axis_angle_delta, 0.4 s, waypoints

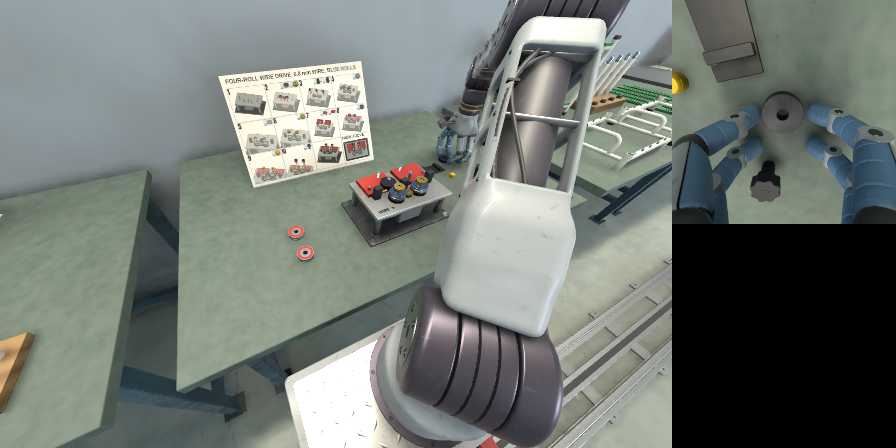R 802 -500 16, 1 0 -100, 99 -17 1, 43, tips 18 -29 146, 18 30 146, -18 29 146, -18 -29 146. Base. Head -24 48. Camera 316 158 443, 61 -27 -74, -41 -91 0

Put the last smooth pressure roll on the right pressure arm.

position: 0.0 0.0 0.0; gripper: 3.5; thumb: 0.0 0.3 0.0; index: 0.0 -0.4 0.0; middle: 0.0 -0.3 0.0; ring: 0.0 0.3 0.0
base: 0.0 -0.1 0.0
head: -0.1 0.0
